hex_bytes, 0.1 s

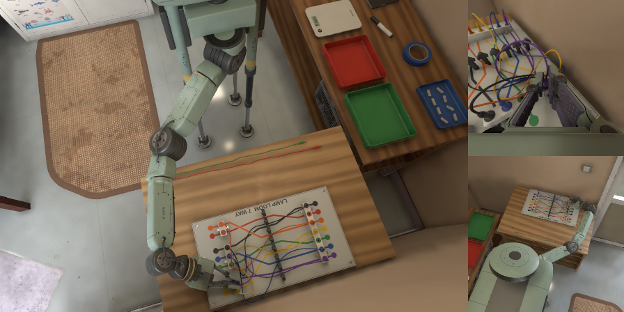R -3 974 -85, 83 50 -25, -29 0 -96, 7. Base. Camera 1038, 0 95 32, 100 0 0

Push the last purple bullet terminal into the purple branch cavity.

800800800800800800DA4800800800
